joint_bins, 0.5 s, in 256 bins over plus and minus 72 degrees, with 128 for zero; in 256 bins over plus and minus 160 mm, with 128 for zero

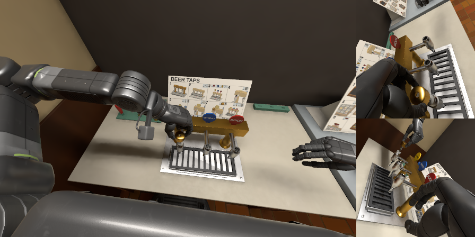R joints 106 114 -110 112 143 -71 -84, 251 -387 222, 14 38 -91, 31 86 40, 26, tips 15 26 124, 24 67 126, 7 68 126, -10 40 66, -21 39 60. L joints 98 45 -91 137 83 -54 28, 281 26 251, -6 -3 -100, -34 94 0, 19, tips 15 -23 124, 15 -69 126, 7 -45 62, -10 -43 56, -22 -42 51. Torso joints 319. Base. Head 7 52. Camera 76 7 622, 60 7 -80, 12 -99 0

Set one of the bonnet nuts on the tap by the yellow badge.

128 128 128 128 128 128 128 70 128 128 128 128 128 128 128 128 128 128 128 128 128 128 128 126 128 126 128 124 129 129 9 128 128 128 128 128 128 128 128 128 128 128 128 128 128 128 128 128 128 128 128 128
